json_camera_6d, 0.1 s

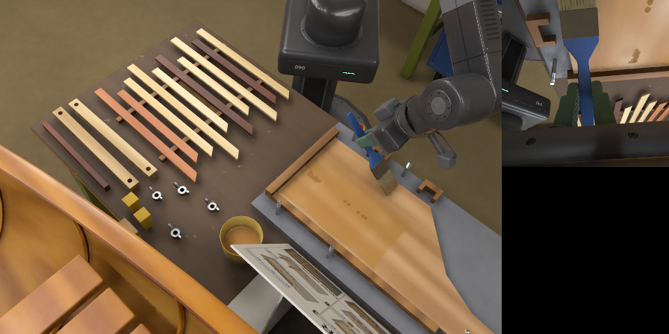R 225 -55 886, -35 19 92, -69 61 -39, 15. Base. Camera 846, 2 -53 -85
{"arm": {"position": [0.225, -0.055, 0.886], "rotation": [0.629, 0.773, 0.086, -0.692, 0.607, -0.391], "gripper": 0.015}, "base": [0.000, 0.000, 0.000]}

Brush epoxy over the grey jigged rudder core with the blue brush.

{"arm": {"position": [0.197, -0.078, 0.900], "rotation": [0.626, 0.774, 0.095, -0.692, 0.607, -0.391], "gripper": 0.000}, "base": [0.000, 0.000, 0.000]}
